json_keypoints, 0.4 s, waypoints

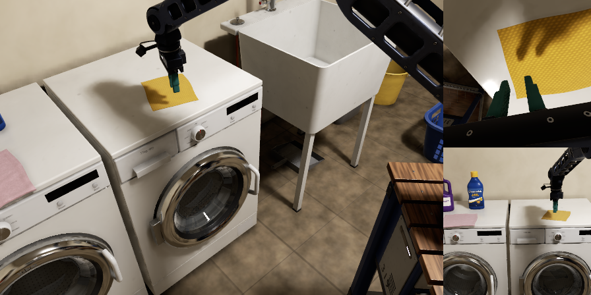R 934 -524 914, 0 0 -100, 45 -89 0, 26. Camera 661 478 1532, 10 -75 -65, -99 -10 -4
{"arm": {"points": [934.2, -523.8, 1034.1, 923.4, -503.6, 914.1, 944.1, -544.4, 914.1]}}

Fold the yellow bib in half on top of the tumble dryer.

{"arm": {"points": [933.0, -517.6, 979.3, 923.4, -496.1, 859.5, 943.7, -537.2, 859.2]}}
